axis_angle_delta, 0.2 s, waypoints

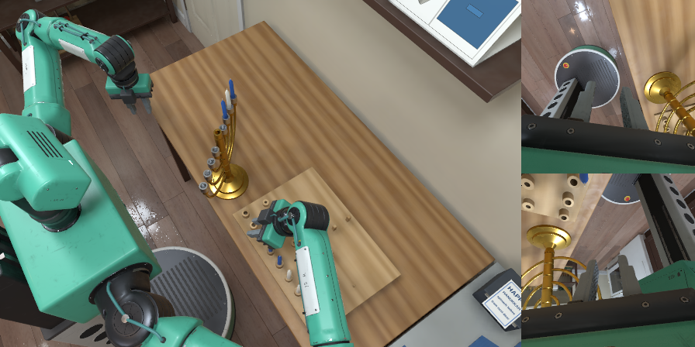R 392 -180 213, -36 51 -78, -84 -55 3, 27. L 326 289 282, 0 0 -100, 83 -56 0, 34. Base. Camera 226 -487 1146, 26 40 -88, 81 -59 -3

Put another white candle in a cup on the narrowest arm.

right position: 0.7 -3.2 -1.7; rotation: -0.82 -0.55 -0.16 9.3
left position: 0.0 0.0 0.0; rotation: -0.62 0.61 -0.49 0.1
base: 0.0 0.0 0.0
